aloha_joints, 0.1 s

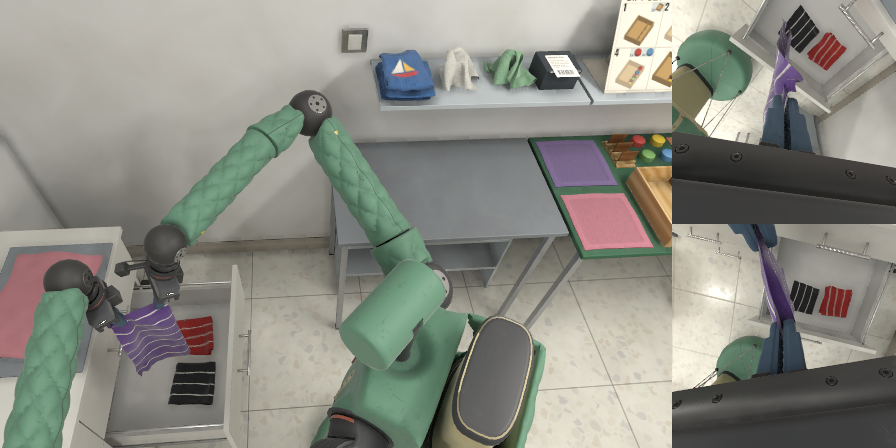R joints 123 25 -98 112 -69 69 30, 632 109 1049, 18 26 -95, 83 -56 0, 2. L joints 125 48 -106 108 124 -89 -66, 683 187 1050, -10 -15 -98, 83 -55 0, 3. Torso joints 456. Base. Camera 26 453 2120, 25 -56 -79, -90 -44 3
[2.176, 0.832, -1.845, 1.886, 2.157, -1.548, -1.145, 0.03, 2.154, 0.440, -1.718, 1.963, -1.212, 1.199, 0.518, 0.02, 0.456, 0.000, 0.000, 0.000]

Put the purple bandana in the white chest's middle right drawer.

[2.176, 0.830, -1.845, 1.885, 2.157, -1.549, -1.145, 0.05, 2.153, 0.441, -1.718, 1.964, -1.212, 1.198, 0.517, 0.01, 0.456, 0.002, 0.002, 0.083]
